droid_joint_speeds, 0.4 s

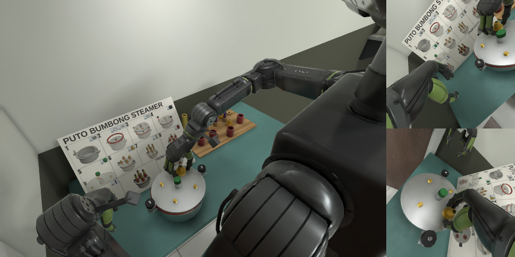R joints 82 15 -100 100 69 -44 18, 402 112 922, 0 0 -100, 28 96 0, 33, tips 15 21 124, 24 70 125, 6 70 125, -10 40 66, -22 39 60. L joints 8 25 33 126 49 -111 -22, 369 369 972, 0 0 -100, -93 36 0, 41, tips 15 -19 124, 23 -75 125, 6 -75 125, -10 -40 67, -22 -39 60. Torso joints 461. Base. Camera 11 356 1470, 61 -49 -62, -66 -75 -6

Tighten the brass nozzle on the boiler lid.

[0.00, 0.00, 0.00, 0.01, -0.01, 0.00, 0.01, 0.91, 0.005, 0.036, -0.010, -0.003, -0.021, -0.003, 0.000, -0.017, -0.005, 0.000, 0.000, -0.011, 0.004, 0.000, -0.011, 0.00, 0.00, 0.01, 0.00, 0.00, 0.00, 0.00, 0.58, 0.000, 0.000, 0.000, 0.000, 0.000, 0.000, 0.000, 0.000, 0.000, 0.000, 0.000, 0.000, 0.000, 0.000, 0.000, 0.000, 0.000, 0.000, 0.000]
